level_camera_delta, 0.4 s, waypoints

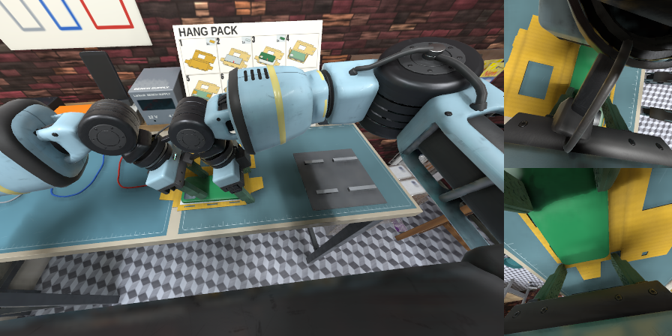R -11 367 237, 41 91 4, -10 0 100, 82. L -125 355 228, 47 88 5, 11 0 -99, 50. Base. Head -6 52. Camera 383, 0 79 62, 100 0 0

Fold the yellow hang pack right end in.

R494495500500499500498 L500503500500500500500 B500500500
